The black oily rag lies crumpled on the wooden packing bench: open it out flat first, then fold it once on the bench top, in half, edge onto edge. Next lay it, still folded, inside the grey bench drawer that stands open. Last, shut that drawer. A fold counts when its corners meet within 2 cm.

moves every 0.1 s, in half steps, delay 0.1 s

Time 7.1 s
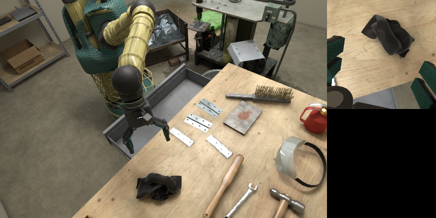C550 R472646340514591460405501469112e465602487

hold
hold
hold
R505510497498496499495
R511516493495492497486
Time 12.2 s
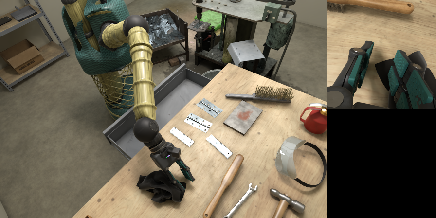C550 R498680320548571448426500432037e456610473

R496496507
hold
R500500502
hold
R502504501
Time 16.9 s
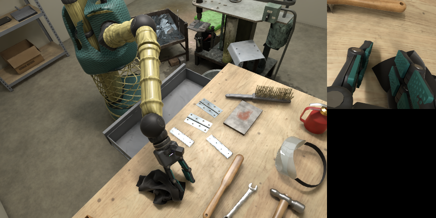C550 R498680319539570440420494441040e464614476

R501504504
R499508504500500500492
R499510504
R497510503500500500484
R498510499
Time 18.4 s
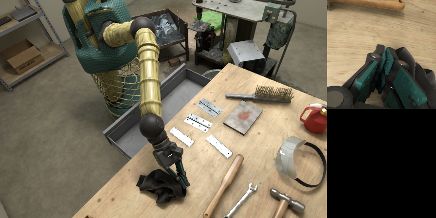C550 R497681319538570440420493441002e463618473

R508486500
R515468503
R520452508
R527442512502504501500
R535438517503510503500
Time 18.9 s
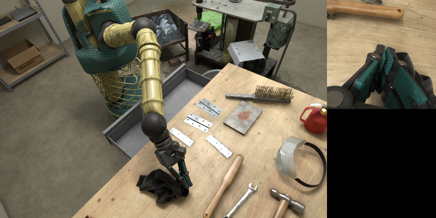C550 R500676317538571441420494441002e464617474

R544442521504520507500
R546450522507528511500
R546464522509530510500
R543482519507526511500
R543506517504518507500
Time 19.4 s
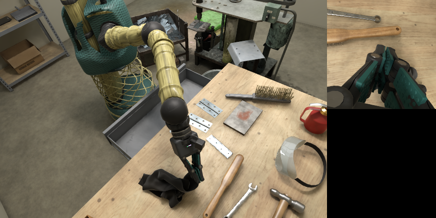C550 R512664319519578440409491459002e475627479

R544526514503510503500
R540538511
R529540510
R520534508
R514524509
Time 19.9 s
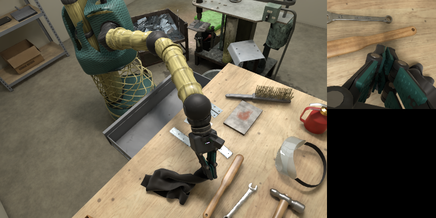C550 R523670322513579440407489465002e478636477

R506514507
hold
hold
hold
hold
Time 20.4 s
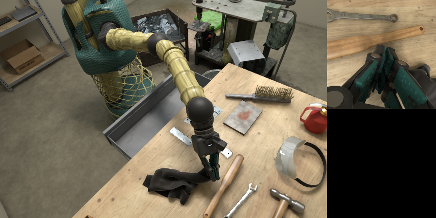C550 R524672322513579441407490465002e478637476

R500500508500504498500
R498500509501510494500
R496502507504514491500
R496502507505518487500
R494502508505524485500
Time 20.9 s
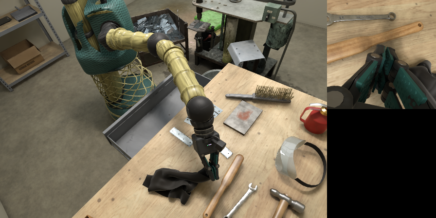C550 R523672323513580441403497475002e478637476

R494500508506528482500
R494500508506530480500
R492500508508530480500
R492500508508530480500
R492500508508530480500
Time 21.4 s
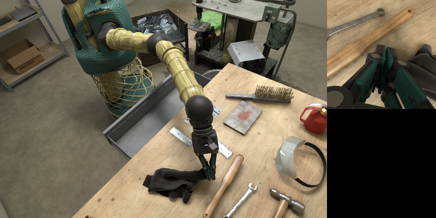C550 R522671323511581443401515503002e477637475

R492500510508530480500
R492500510506530480500
R494498510506532480500
R494498510508532480500
R492500510508530480500
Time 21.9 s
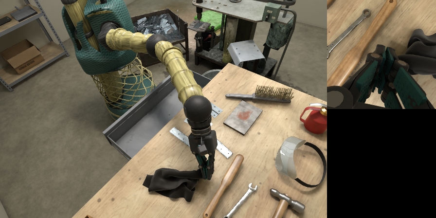C550 R520671324510583446411532533002e476637474

R492500510508530480500
R494500510508530480500
R494502510506530480500
R494502512506530480500
R496502511506532480500
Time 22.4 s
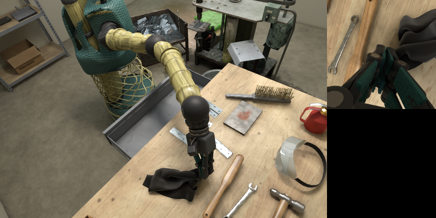C550 R519671324511585448432545558002e476637474

R494502512506532480500
R494504512504532481500
R499504513504532481500
R501506512504532481500e456538444
R496508511504532483500
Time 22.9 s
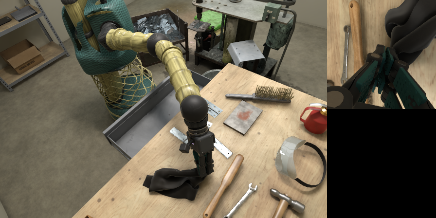C550 R518672326511585449462551577002e478636476

R496506511504532481500
R501508512504532481500
R503508512504532481500
R500508510504530483500
R498508509504530483500
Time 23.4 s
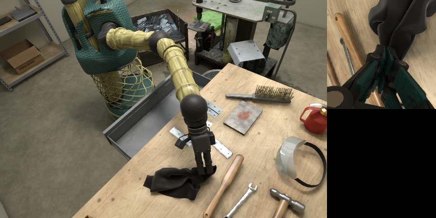C550 R518673328511585449493552585002e480636478

R498510509504532481500
R500510510504532481500
R500508510504532481500
R500508508504532481500
R500508508504530481500
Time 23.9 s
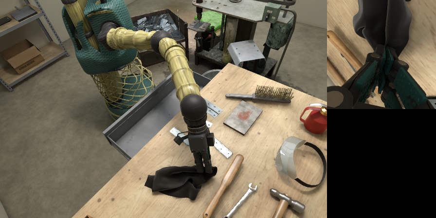C550 R518675329511585448532546583002e482638481

R500508508504528483500
R500506508503524485500
R500506508504520489500
R499504506502514491500
R499504504501510494500
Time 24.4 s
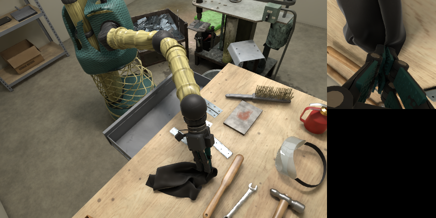C550 R518676331511585449553539576002e484639481

hold
hold
hold
R499504502500500500516
R499504502500500500528
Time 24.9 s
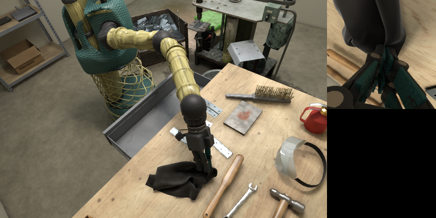C550 R518676331512585448556537574002e484639481

hold
R499496504500496502508
R499486504499492506500
R499474504498488511500
R499462506497484513500
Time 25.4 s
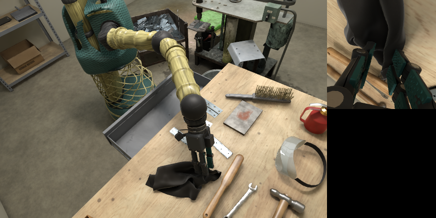C550 R518674330510585449550540577032e482638480

R495454505496480517505
R487454505497478521500
R479462505498476525500
R472474504500474527500
R468486503502476528500
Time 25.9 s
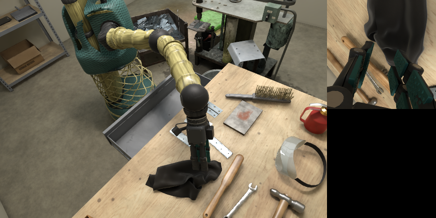C550 R515664330504586449526549583037e480635479

R459494501500478529500
R459500501500476529500
R459500501502476528500
R455500502502478528500
R453500503503478530500
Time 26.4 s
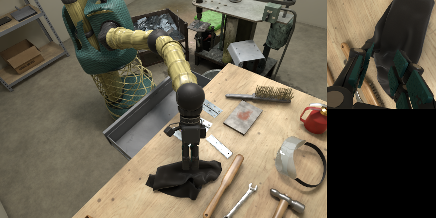C550 R503662330491586450490549586037e479635478

R459498501503476530500
R457498502500478529500e473520461
R455498502500478529500e476522467
R458496504500476529500
R458498504503478530500
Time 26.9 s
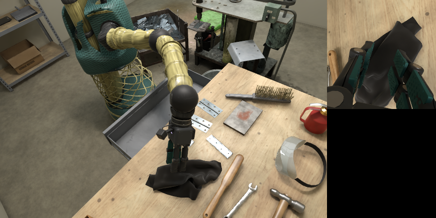C550 R492662329480583448462542582037e480635480

R460502503503478530500
R464508502502476528500
R469516501508478527500
R471522500514478525500
R473528498516480523500
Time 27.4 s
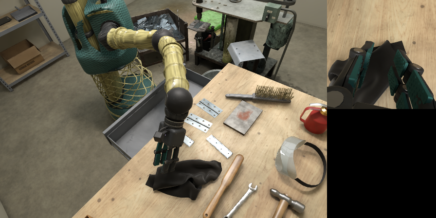C550 R481664329469579448433521571037e483638481

R479530497514480524500
R483526498511482520500
R485522499509486514500
R488514501507490511500
R493508504504494507500
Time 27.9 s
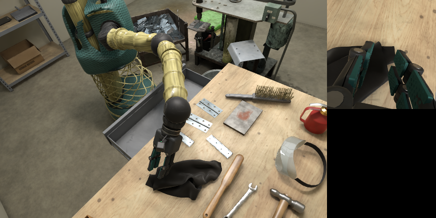C550 R477671327463579451421502562037e482641478

R499502506503498503500
R499498506
hold
hold
hold
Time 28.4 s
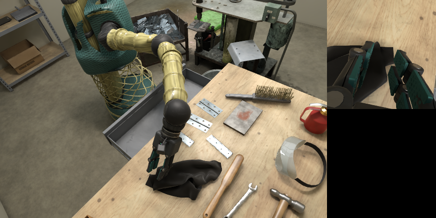C550 R477672327463579452421500561037e482641479

hold
R496508507
R492516510
R492522510498498500500
R493526512
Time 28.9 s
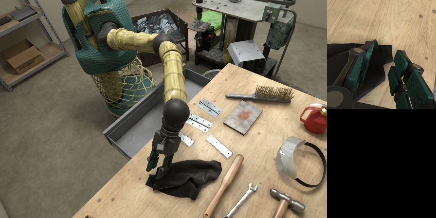C550 R475674329463579451420500561037e485642481

R492522510
R494516508500500502492
R495510505
R501506504500500500484
R500504500
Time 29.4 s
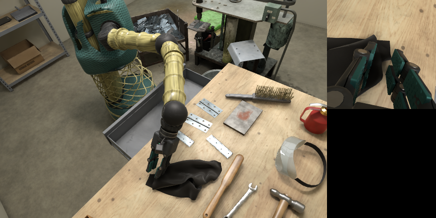C550 R474677330463578451420500560025e486644483

R498502499500500500491
R498502500
R501502504500500500495
R501502504500500500495
R499502502
